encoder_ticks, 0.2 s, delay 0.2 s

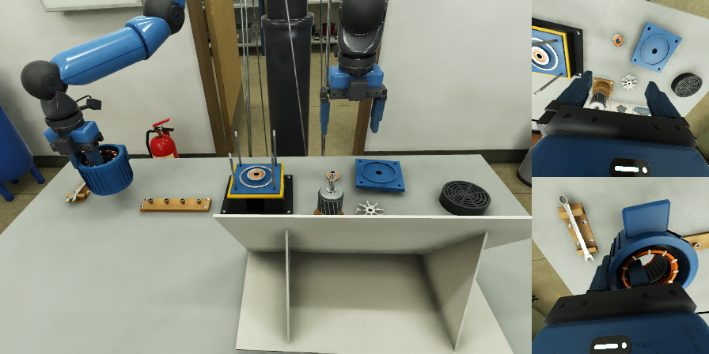R joints 33 19 68 0 -87 -32, 472 -473 93, 0 1 -100, 2 100 1, 29. L joints -14 5 103 0 -108 14, 451 124 183, 0 0 -100, 0 100 0, 94. Torso joints 840. Camera 1042 -4 525, -78 -7 -63, -5 100 -6
2426,2263,2820,2050,1059,1682,29,1893,2101,3220,2047,823,2203,94,840

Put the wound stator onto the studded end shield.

2411,2248,2926,2061,955,1692,0,1895,2098,3224,2048,824,2201,94,841
